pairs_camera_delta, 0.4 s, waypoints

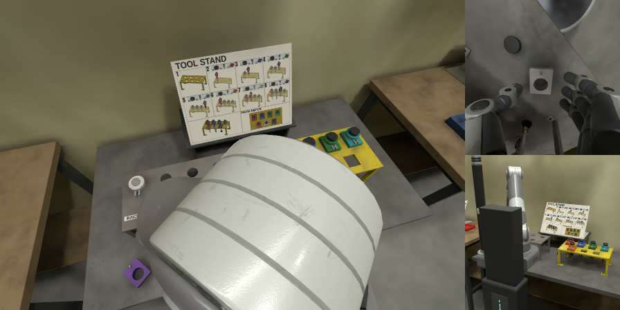R -155 303 703, -1 53 85, -53 72 -45, 75, tips 0 -51 175, 30 48 178, 0 48 178, -30 48 178. Base. Camera 839, 0 -54 -84

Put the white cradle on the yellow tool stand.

position x=-3 y=+23 z=+47 rotation rx=+0.6 ry=-0.3 rz=+0.3 grip=+1 thumb thumb_x=+0 thumb_y=+0 thumb_z=+0 index index_x=+0 index_y=+1 index_z=+0 middle middle_x=+0 middle_y=+1 middle_z=+0 ring ring_x=+0 ring_y=+1 ring_z=+0 | base forward=+0 left=+0 turn_left=+0.0
